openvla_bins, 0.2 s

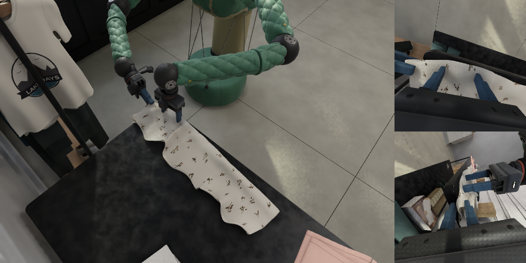R -193 -118 1079, 59 77 -23, 15 -39 -91, 21. L -104 -69 1036, -2 55 84, 79 52 -33, 69. Camera 1680, 2 -55 -84

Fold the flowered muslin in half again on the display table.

131 127 130 128 128 128 37 128 128 128 128 128 128 159
